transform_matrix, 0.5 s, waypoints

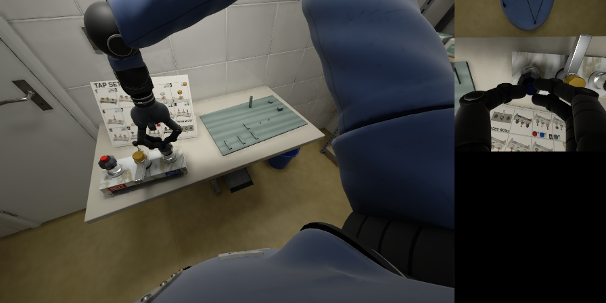R 591 95 154, -1 1 -100, -5 100 1, 9, tips 0 -17 158, 15 14 160, -15 13 160. Base. Camera 130 -24 591, 62 -18 -77, -28 -96 0
matrix: -0.999 -0.049 -0.006 0.591 -0.049 0.999 0.006 0.095 0.006 0.006 -1.000 0.154; gripper: 0.009; thumb: 0.000 -0.017 0.158; index: 0.015 0.014 0.160; middle: -0.015 0.013 0.160
base: 0.000 0.000 0.000

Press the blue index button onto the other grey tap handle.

matrix: -0.999 -0.049 -0.005 0.591 -0.049 0.999 0.005 0.095 0.005 0.006 -1.000 0.141; gripper: 0.000; thumb: 0.000 -0.010 0.154; index: 0.015 0.006 0.155; middle: -0.015 0.006 0.156
